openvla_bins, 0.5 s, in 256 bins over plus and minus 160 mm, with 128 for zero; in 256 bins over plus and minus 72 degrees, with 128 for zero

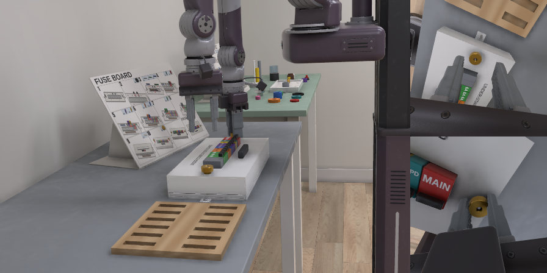R 88 -12 1573, 6 97 23, -38 -19 90, 26. L -4 -25 1202, 6 97 23, -100 5 5, 40. Base. Camera 427, -6 -97 -22

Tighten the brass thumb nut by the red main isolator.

129 128 129 133 202 145 53 128 128 128 128 128 128 110 128 128 128
